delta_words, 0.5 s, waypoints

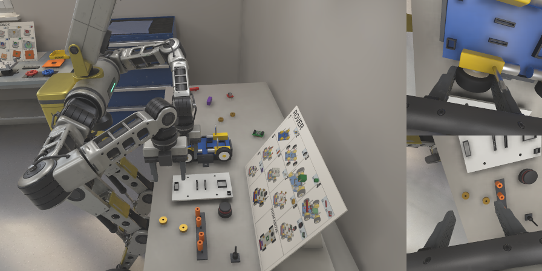R -112 576 597, 0 100 1, 100 0 5, 66. L -83 702 834, -1 100 -2, 100 1 4, 57. Base. Camera 753, -2 59 81, 100 3 0

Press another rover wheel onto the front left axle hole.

R right 1 L right 1 down 2 away 12 tipaway 1 close 10 B500500500
